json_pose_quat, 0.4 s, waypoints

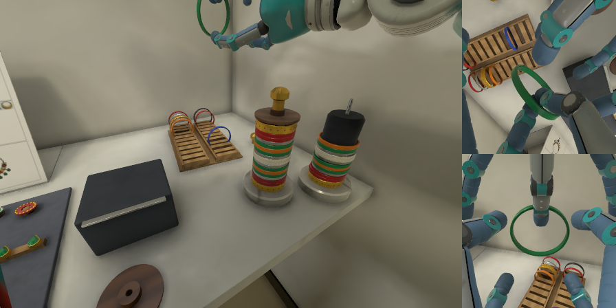R 439 244 1106, 16 99 0, 70 -11 -71, 78, tips 0 -45 123, 46 0 123, 0 46 123, -46 0 123. L 448 283 1132, 0 0 -100, -16 -99 0, 0, tips 0 4 123, 79 0 120, 0 -3 123, -80 0 120. Base. Head 34 31. Camera 151 51 1064, 70 48 -52, 56 -83 0
{"right": {"position": [0.439, 0.244, 1.106], "rotation": [0.630, -0.673, -0.217, -0.321], "gripper": 0.078, "thumb": [0.000, -0.045, 0.123], "index": [0.046, 0.000, 0.123], "middle": [0.000, 0.046, 0.123], "ring": [-0.046, 0.000, 0.123]}, "left": {"position": [0.448, 0.283, 1.132], "rotation": [0.000, -0.997, 0.082, 0.000], "gripper": 0.000, "thumb": [0.000, 0.004, 0.123], "index": [0.079, 0.000, 0.120], "middle": [0.000, -0.003, 0.123], "ring": [-0.080, 0.000, 0.120]}, "base": [0.000, 0.000, 0.000], "head": [0.599, 0.549]}

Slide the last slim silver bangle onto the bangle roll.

{"right": {"position": [0.447, 0.281, 1.108], "rotation": [0.645, -0.656, -0.204, -0.334]}, "left": {"position": [0.448, 0.283, 1.133], "thumb": [0.000, -0.002, 0.119], "middle": [0.000, 0.006, 0.118], "ring": [-0.080, 0.000, 0.119]}}
